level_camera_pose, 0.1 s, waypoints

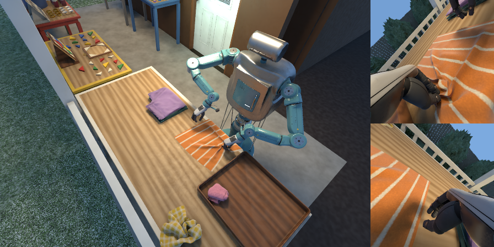R 140 1113 956, 0 100 0, -94 0 -34, 18, tips 15 31 124, 21 63 126, 4 63 125. L 338 1147 732, 0 100 0, 97 1 24, 0, tips 16 -35 124, 22 -48 125, 5 -44 123. Base. Camera 1970, 3 77 64, 100 -4 0
R535778489500600500406500466018t500500500i500500500m500500500 L584787433500600500597501524000t500500500i500500500m500500500 B500500500

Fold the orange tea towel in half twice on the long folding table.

R533777486500600500420500440017t500501500i501500500 L584787433500600500586501552000t502475490i497518491m500505497
